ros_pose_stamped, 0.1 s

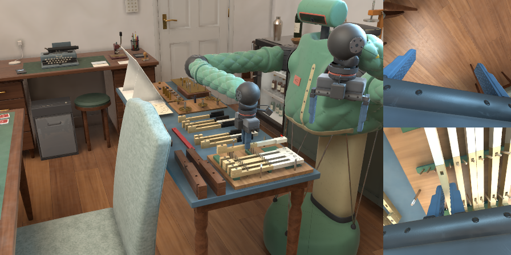R 611 302 902, 0 0 -100, 0 100 0, 12. L 597 753 1165, 0 0 -100, -64 77 0, 110. Camera 1269 1499 1557, -31 -86 -39, -94 35 -2
right_pose: {position: {x: 0.6111, y: 0.3017, z: 0.9020}, orientation: {x: -0.001, y: 1.000, z: 0.000, w: 0.000}}
right_gripper: {position: 0.0117}
left_pose: {position: {x: 0.5973, y: 0.7525, z: 1.1648}, orientation: {x: -0.342, y: 0.940, z: 0.000, w: 0.002}}
left_gripper: {position: 0.1100}

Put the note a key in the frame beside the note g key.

right_pose: {position: {x: 0.6113, y: 0.3014, z: 0.8984}, orientation: {x: -0.001, y: 1.000, z: 0.001, w: 0.000}}
right_gripper: {position: 0.0000}
left_pose: {position: {x: 0.5975, y: 0.7519, z: 1.1651}, orientation: {x: -0.342, y: 0.940, z: 0.000, w: 0.002}}
